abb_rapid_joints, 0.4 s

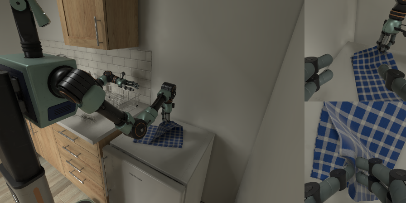R joints 33 17 84 20 -113 -47, 577 -334 135, 7 6 -100, 69 72 9, 0, tips 0 -9 146, 12 7 147, -12 7 147. L joints 37 -4 74 66 -82 26, 649 -17 276, 22 -94 -27, -97 -24 3, 61, tips 0 40 146, 12 -38 147, -12 -38 147. Torso joints 792. Camera -232 -759 683, 76 50 -41, 56 -83 2
T_ROB_R: MoveAbsJ [33.1,16.7,84.0,19.5,-113.0,-46.6], vmax, fine, tool0;
T_ROB_R: g_MoveTo 0.0;
T_ROB_R: Set_thumb [0.0,-9.1,145.9];
T_ROB_R: Set_index [11.5,7.2,146.6];
T_ROB_R: Set_middle [-11.5,7.0,147.4];
T_ROB_L: MoveAbsJ [37.3,-4.5,73.7,66.4,-82.2,26.1], vmax, fine, tool0;
T_ROB_L: g_MoveTo 60.6;
T_ROB_L: Set_thumb [0.0,39.7,145.8];
T_ROB_L: Set_index [11.5,-38.1,146.6];
T_ROB_L: Set_middle [-11.5,-38.1,146.6];
Set_torso [792.4];

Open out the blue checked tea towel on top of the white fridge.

T_ROB_R: MoveAbsJ [33.6,12.7,88.4,21.9,-113.1,-27.6], vmax, fine, tool0;
T_ROB_R: Set_thumb [0.0,15.2,132.3];
T_ROB_R: Set_index [11.5,-11.4,137.2];
T_ROB_R: Set_middle [-11.5,-12.6,137.2];
T_ROB_L: g_MoveTo 60.7;
T_ROB_L: Set_thumb [0.0,39.5,145.8];
T_ROB_L: Set_index [11.5,-38.4,146.6];
T_ROB_L: Set_middle [-11.5,-38.4,146.6];
